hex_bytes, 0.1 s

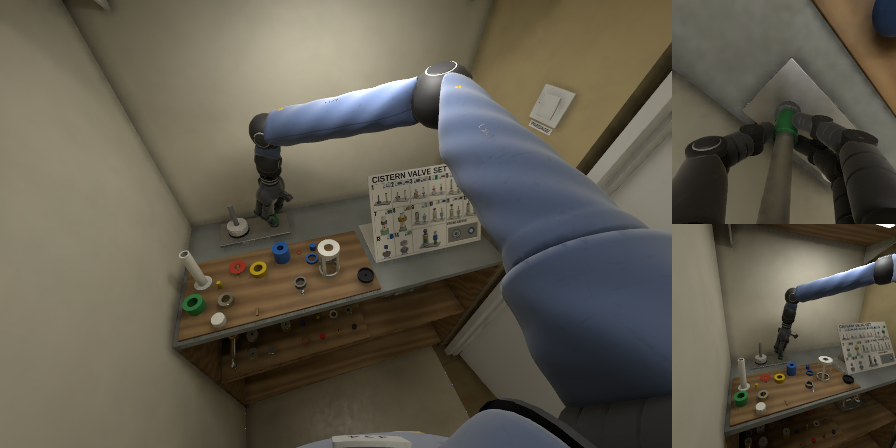R -239 642 716, -15 97 20, -55 9 -83, 19, tips 0 -22 176, 15 19 178, -15 20 178. Camera 1540, 0 70 71, 100 0 0

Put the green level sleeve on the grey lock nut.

800800800800800800D928007ED801800816800800811801
